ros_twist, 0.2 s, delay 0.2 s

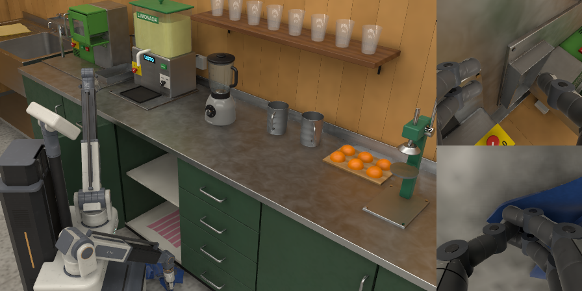R 414 186 18, 3 5 -100, -36 93 3, 0, tips 0 1 143, 12 2 145, -12 1 146. L -43 848 1007, -11 82 -56, -56 42 72, 52, tips 0 36 145, 12 -34 147, -12 -34 146. Camera 628 -1809 2073, 2 87 -49, 100 -2 1

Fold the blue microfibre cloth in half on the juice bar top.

right_twist: {linear: {x: -0.001, y: -0.002, z: -0.004}, angular: {x: 0.00, y: 0.00, z: 0.00}}
right_gripper: {position: 0.000}
right_thumb: {thumb_x: 0.000, thumb_y: 0.000, thumb_z: 0.000}
right_index: {index_x: 0.000, index_y: 0.000, index_z: 0.000}
right_middle: {middle_x: 0.000, middle_y: 0.000, middle_z: 0.000}
left_twist: {linear: {x: 0.000, y: 0.000, z: 0.000}, angular: {x: 0.00, y: 0.00, z: 0.00}}
left_gripper: {position: 0.053}
left_thumb: {thumb_x: 0.000, thumb_y: 0.000, thumb_z: 0.000}
left_index: {index_x: 0.000, index_y: 0.000, index_z: 0.000}
left_middle: {middle_x: 0.000, middle_y: 0.000, middle_z: 0.000}
